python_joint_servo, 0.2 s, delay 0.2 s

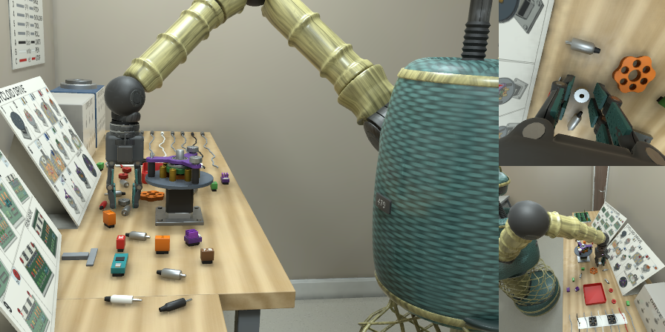R joints 141 32 23 110 -53 -52 -54, 704 -259 19, 1 0 -100, -100 -6 -1, 36. Torso joints 450. Camera 668 894 375, -21 -95 -23, -98 20 5
arm.servo_j([2.466, 0.552, 0.406, 1.920, -0.926, -0.901, -0.940])
arm.gripper.move(0.036)
torso.move(0.450)

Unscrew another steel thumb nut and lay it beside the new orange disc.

arm.servo_j([2.511, 0.557, 0.418, 1.911, -0.891, -0.952, -0.962])
